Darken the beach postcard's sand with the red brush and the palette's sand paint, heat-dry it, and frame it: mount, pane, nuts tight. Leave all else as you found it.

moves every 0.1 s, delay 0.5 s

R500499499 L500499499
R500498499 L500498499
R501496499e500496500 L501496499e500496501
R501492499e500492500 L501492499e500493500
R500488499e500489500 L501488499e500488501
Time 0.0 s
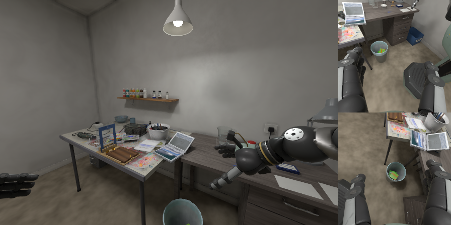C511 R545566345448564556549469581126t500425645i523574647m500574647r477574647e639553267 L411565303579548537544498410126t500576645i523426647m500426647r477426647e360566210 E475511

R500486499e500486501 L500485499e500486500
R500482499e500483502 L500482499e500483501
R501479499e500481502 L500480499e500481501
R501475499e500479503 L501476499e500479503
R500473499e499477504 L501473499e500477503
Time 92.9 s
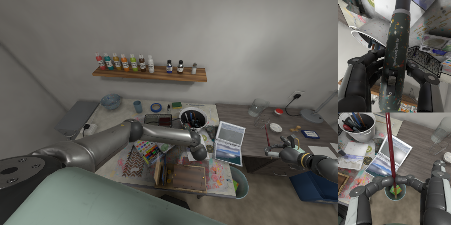C549 R633648320489572569595487528001t500489629i523587642m500508631r477579645e644562201 L535678354496563577414537465032t500526645i523476646m500476646r477478646e460608318 E517549

L495499499t500484495i500512497
L495499499
L496498499
L496498499
L495498499
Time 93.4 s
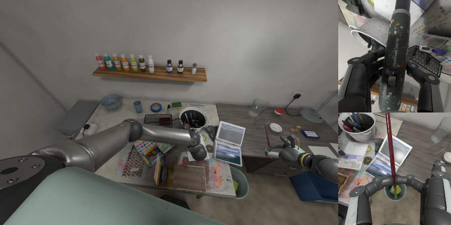C549 R633648320489572569595487528001t500489629i523587642m500508631r477579645e644562201 L534678353496563577414538465032t500526645i523476646m500476646r477478646e459608319 E517549

L495499499
L496499499
L496498499
L495498499
L495499499
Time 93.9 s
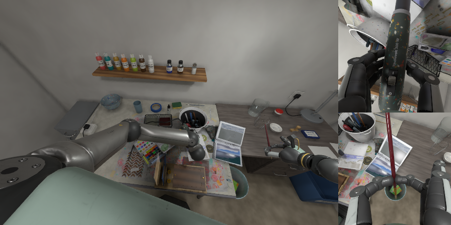C549 R633648320489572569595487528001t500489629i523587642m500508631r477579645e644562201 L533678353496563577414537465032t500526645i523476646m500476646r477478646e458608319 E517549

L495499499
L495498498
L495498498
L496499499
L496499499
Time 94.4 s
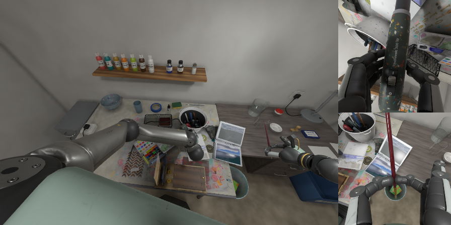C549 R633648320489572569595487528001t500489629i523587642m500508631r477579645e644562201 L530678353496563577414537465032t500526645i523476646m500476646r477478646e455609319 E517549

L496498499
L495498499
L495498499
L495499499
L495499499
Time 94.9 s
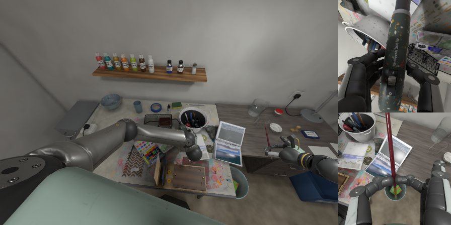C549 R633648320489572569595487528001t500489629i523587642m500508631r477579645e644562201 L529678353496563577414538465032t500526645i523476646m500476646r477478646e454609319 E517549

L496498499
L496498498
L495499498
L495499499
L496499499
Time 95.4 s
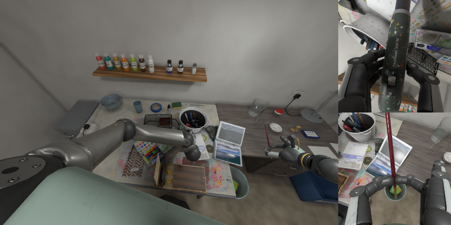C549 R633648320489572569595487528001t500489629i523587642m500508631r477579645e644562201 L527678353496563577414537465032t500526645i523476646m500476646r477478645e452609319 E517549

L496499499
L495498499
L495498499
L495499498
L496499498
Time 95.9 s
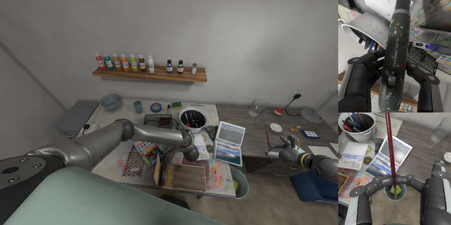C549 R633648320489572569595487528001t500489629i523587642m500508631r477579645e644562201 L525678353496563577414537465032t500526645i523476646m500477646r477478645e450609319 E517549

L496499499
L496499499
L495498499
L495498499
L496499500
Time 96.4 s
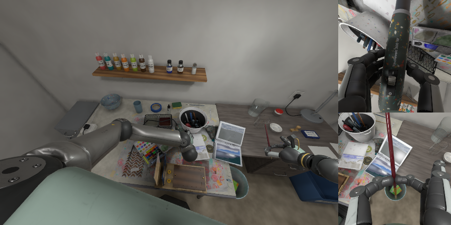C549 R633648320489572569595487528001t500489629i523587642m500508631r477579645e644562201 L523678352496563577414537465032t500526645i523476646m500477646r477478645e448609319 E517549

L497499500
L497498500
L497498501
L497499501
L497499502
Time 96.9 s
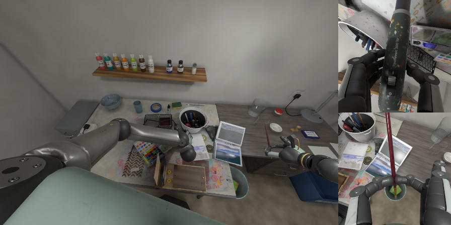C549 R633648320489572569595487528001t500489629i523587642m500508631r477579645e644562201 L521678352496563577414537465032t500526645i523476646m500477646r477478645e447608320 E517549

L498498502
L498498502
L498499502
L498499503
L499498503
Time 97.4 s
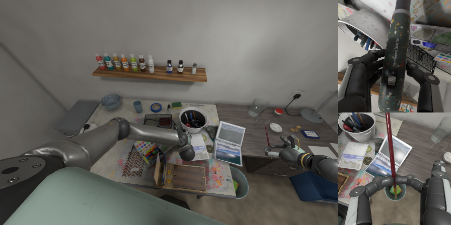C549 R633648320489572569595487528001t500489629i523587642m500508631r477579645e644562201 L520678353496563577414537465032t500526645i523476646m500477646r477478645e446608320 E517549

L499498502
L499499502
L498499503
L498498503e505496502
L498498502
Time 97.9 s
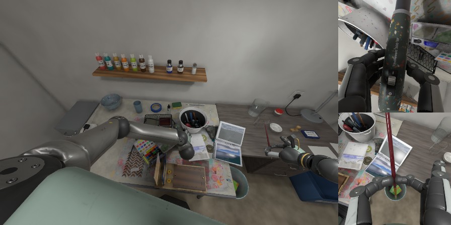C549 R633648320489572569595487528001t500489629i523587642m500508631r477579645e644562201 L520678355496563577414537465032t500526645i523476646m500477646r477478645e446607321 E517549

L499498502
L499499502
L499499502
L499499502
L499498503
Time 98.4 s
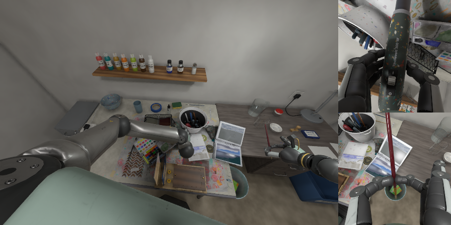C549 R633648320489572569595487528001t500489629i523587642m500508631r477579645e644562201 L520678357496563577414538465032t500526645i523476646m500477646r477478645e447605322 E517549

L500498502
L500498501
L500498501
L500499501
L501499500
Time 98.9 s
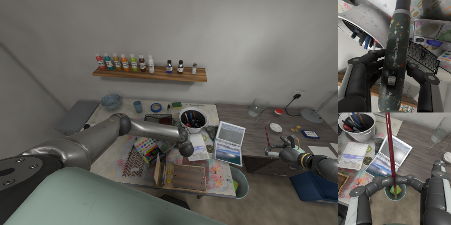C549 R633648320489572569595487528001t500489629i523587642m500508631r477579645e644562201 L520678358496563577414537465032t500526645i523476646m500477645r477478645e447604323 E517549

L501499500
L502498500
L502498500
L502499499
L501499499
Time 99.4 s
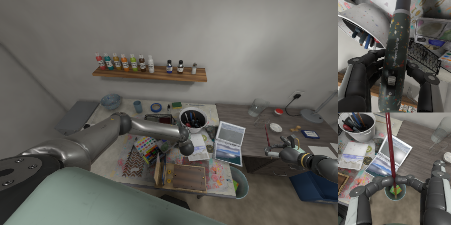C549 R633648320489572569595487528001t500489629i523587642m500508631r477579645e644562201 L521678360496563577414538465032t500526645i523476646m500477645r477478645e448603324 E517549

hold
L500498499
hold
hold
L500499499
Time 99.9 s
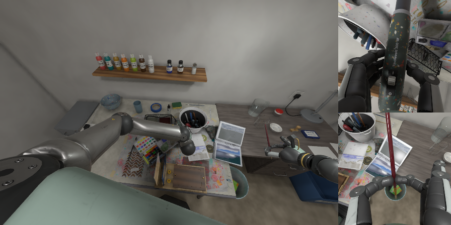C549 R633648320489572569595487528001t500489629i523587642m500508631r477579645e644562201 L522678360496563577414537465032t500526645i523476646m500477645r477478645e450603323 E517549

L502499499
L502498500
L502498500
L502498500t500483495m500510498
L502498499
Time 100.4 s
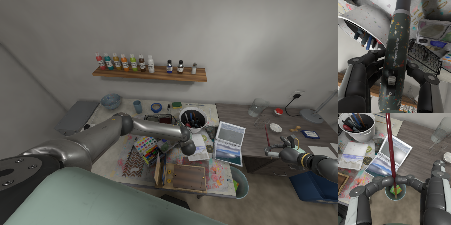C549 R633648320489572569595487528001t500489629i523587642m500508631r477579645e644562201 L523678360496563577414537465032t500526645i523476646m500477645r477478645e450603323 E517549

L502499499
L502499499
L502498500t500485495
L503498500
L503498499t500486496m500510497r500501500
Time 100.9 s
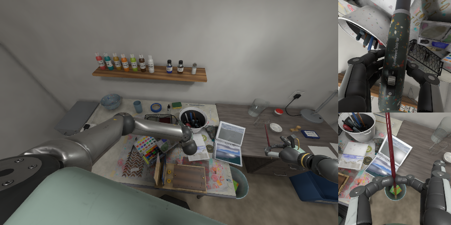C549 R633648320489572569595487528001t500489629i523587642m500508631r477579645e644562201 L524678360496563577414537465032t500526645i523476646m500476646r477478645e451603323 E517549

L502498499t500487496i500511497m500509497
L502499499
L502499500
L502498500
L502498499
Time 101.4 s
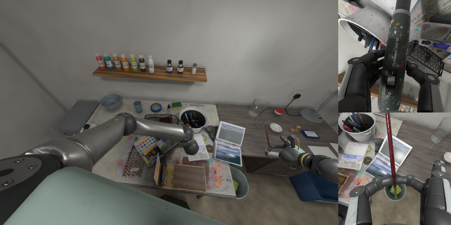C549 R633648320489572569595487528001t500489629i523587642m500508631r477579645e644562201 L527678361496563577414538465031t500526645i523475646m500476646r477478646e453604323 E517549

L502498499
L502499499
L503498499
L503498499
L502499500
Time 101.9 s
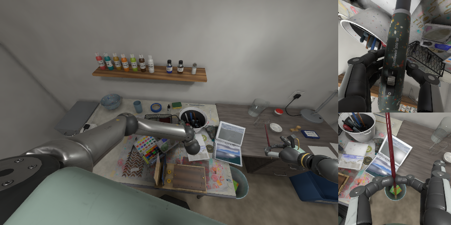C549 R633648320489572569595487528001t500489629i523587642m500508631r477579645e644562201 L528678361496563577414538465032t500526645i523475646m500476646r477478646e455604323 E517549

L502499500
L502498499
L502498499
L502499499
L502498499
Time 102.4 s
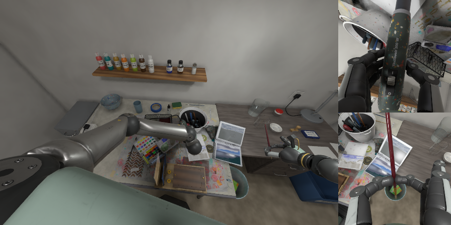C549 R633648320489572569595487528001t500489629i523587642m500508631r477579645e644562201 L530678361496563577414537465032t500526645i523475646m500476646r477478646e457604323 E517549

L502498499
L502499500
L503499500
L503498499
L502498499
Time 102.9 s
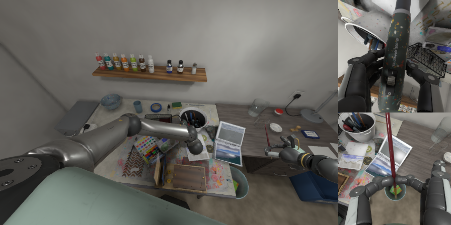C549 R633648320489572569595487528001t500489629i523587642m500508631r477579645e644562201 L532678361496563577414537465032t500526645i523475646m500476646r477478646e458604322 E517549

L502498500
L502498500
L502498499
L502498499
L503498499
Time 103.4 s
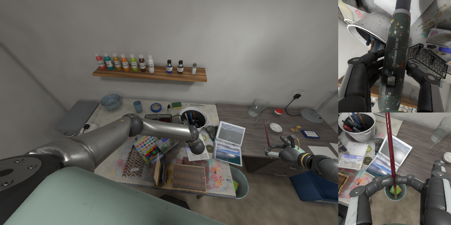C549 R633648320489572569595487528001t500489629i523587642m500508631r477579645e644562201 L534678361496563577414537465032t500526645i523475646m500476646r477478646e460603322 E517549

L503498499
L502499500
L501499500
L502498500
L502498499
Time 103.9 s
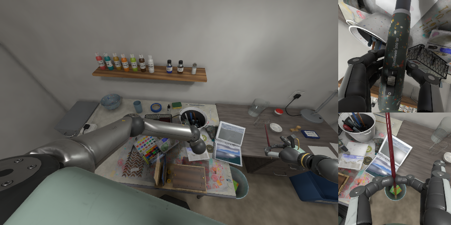C549 R633648320489572569595487528001t500489629i523587642m500508631r477579645e644562201 L536678362496564577414538465032t500526645i523475646m500476646r477478646e462603322 E517549

L502498499
L502498499
L503498499
L503498500
L502498500
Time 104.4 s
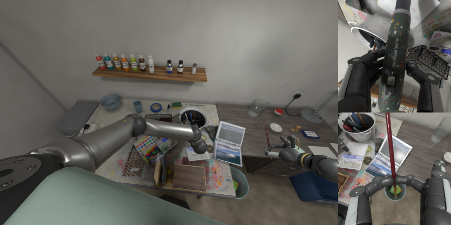C549 R633648320489572569595487528001t500489629i523587642m500508631r477579645e644562201 L537678362496563577414538465032t500526645i523475646m500476646r477478646e464603321 E517549

L502499499
L502499499
L502498499
L502498499
L502498499
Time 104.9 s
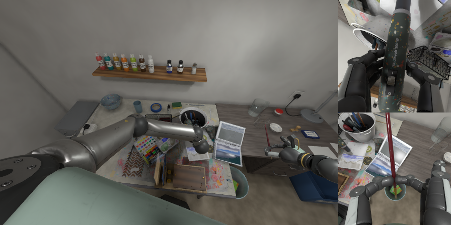C549 R633648320489572569595487528001t500489629i523587642m500508631r477579645e644562201 L539678362496563577414537465032t500526645i523475646m500476646r477478646e465603321 E517549

L502498500
L503498500
L502499499
L502499499
L502498499
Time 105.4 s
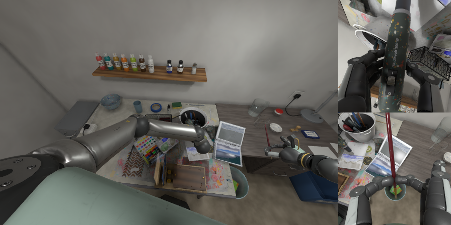C549 R633648320489572569595487528001t500489629i523587642m500508631r477579645e644562201 L541678362496564577414538465032t500526645i523475646m500476646r477478646e467603321 E517549

L502498499
L502498499
L502498500
L503498500
L502498499
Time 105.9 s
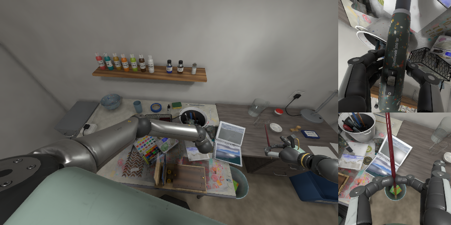C549 R633648320489572569595487528001t500489629i523587642m500508631r477579645e644562201 L543678362496563577414538465032t500526645i523475646m500476646r477478646e469603320 E517549

L502498499
L502499499
L502499499
L502498499
L502498499
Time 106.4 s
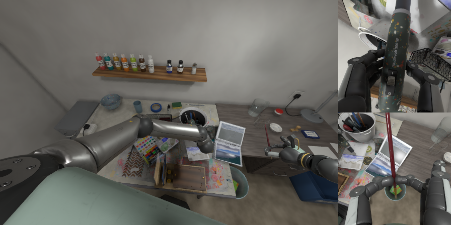C549 R633648320489572569595487528001t500489629i523587642m500508631r477579645e644562201 L545678363496563577414538465032t500526645i523475646m500476646r477478646e471602320 E517549

L502498499
L501498500500500501500
hold
hold
hold
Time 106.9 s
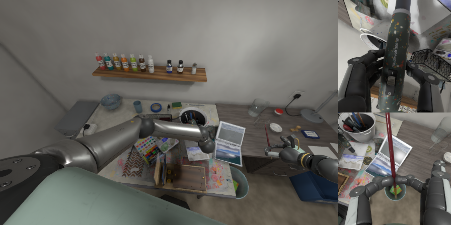C549 R633648320489572569595487528001t500489629i523587642m500508631r477579645e644562201 L546678363496563577414538465032t500526645i523475646m500476646r477478646e472602319 E517549

L499499497
L499498495
L500498493
L499498493
L499498492
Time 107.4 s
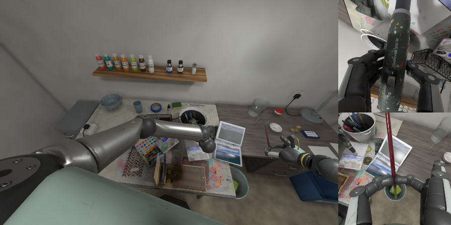C549 R633648320489572569595487528001t500489629i523587642m500508631r477579645e644562201 L547678363496564577414537465032t500526645i523475646m500476646r477478646e473602319 E517549

L499498492
L500498492
L500498493e505500498
L499498493e505499498
L499498494e503501498
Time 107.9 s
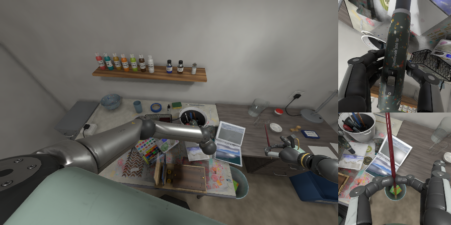C549 R633648320489572569595487528001t500489629i523587642m500508631r477579645e644562201 L547678360496564577414537465032t500526645i523475646m500476646r477478646e473603318 E517549

L498499494
L497498496
L496498497
L496498498
L495499498
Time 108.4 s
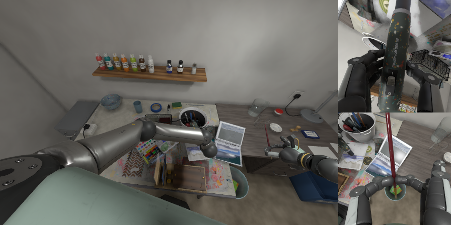C549 R633648320489572569595487528001t500489629i523587642m500508631r477579645e644562201 L548678357496564577414537465032t500526645i523475646m500476646r477478646e474605317 E517549

L495499499
L494499499
L494498499
L495498498
L496498498
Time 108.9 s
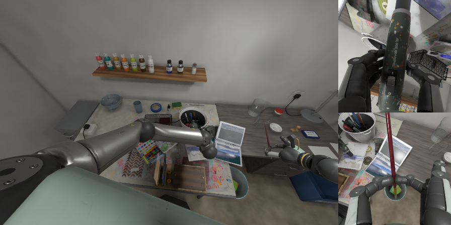C549 R633648320489572569595487528001t500489629i523587642m500508631r477579645e644562201 L547678356496564577414537465032t500526645i523475646m500476646r477478646e472606317 E517549

L495499499
L495499499
L494498499
L495498499
L495499499
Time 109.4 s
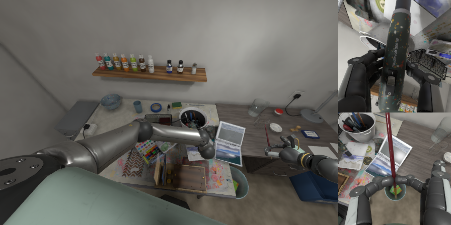C549 R633648320489572569595487528001t500489629i523587642m500508631r477579645e644562201 L544678355496564577414537465032t500526645i523475646m500476646r477478646e470606317 E517549

L495498498
L495498498
L495498499
L495499499
L495499499
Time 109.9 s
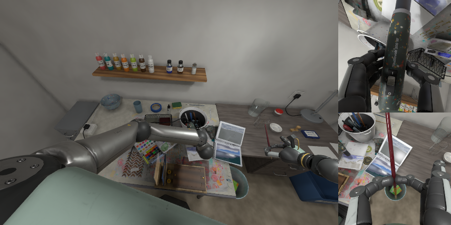C549 R633648320489572569595487528001t500489629i523587642m500508631r477579645e644562201 L542678355496564577414537465032t500526645i523475646m500476646r477478646e468606318 E517549

L495498499
L495498499
L495498498
L495499498
L495499499
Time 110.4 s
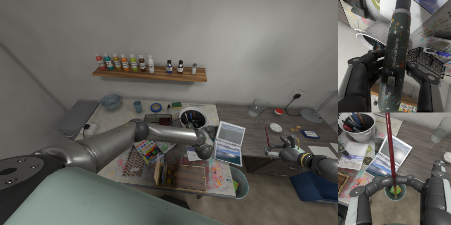C549 R633648320489572569595487528001t500489629i523587642m500508631r477579645e644562201 L540678355496564577414537465032t500526645i523475646m500476646r477478646e466607318 E517549

L495498499
L495498499
L495499499
L495499498
L495498498
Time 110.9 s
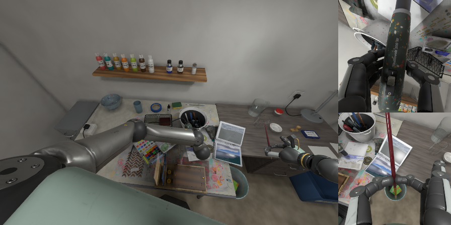C549 R633648320489572569595487528001t500489629i523587642m500508631r477579645e644562201 L538678355496564577414537465032t500526645i523475646m500476646r477478646e464607318 E517549

hold
hold
hold
L497499499
L496499499
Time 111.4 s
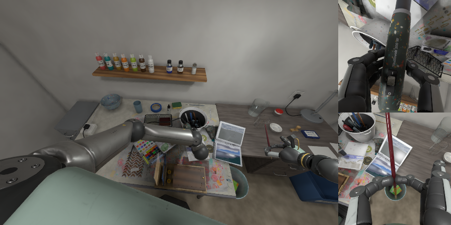C549 R633648320489572569595487528001t500489629i523587642m500508631r477579645e644562201 L536678354496564577414537465032t500526645i523475646m500476646r477478646e461608318 E517549

L495499499
L495498499
L495498498
L495498498
L495499498
L495499499
